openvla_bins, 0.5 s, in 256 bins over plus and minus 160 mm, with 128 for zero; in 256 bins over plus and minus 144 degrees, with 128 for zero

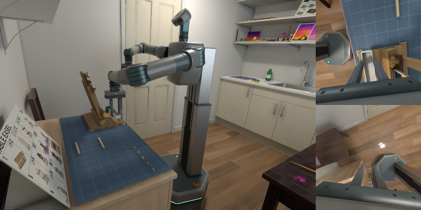R -270 -212 1613, -5 95 31, 100 4 5, 30. L -289 62 1196, -4 95 30, -87 11 -48, 39. Base. Camera 1324, 5 -95 -31

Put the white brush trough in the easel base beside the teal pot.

128 128 128 128 128 128 60 123 130 144 128 128 128 58 128 128 128
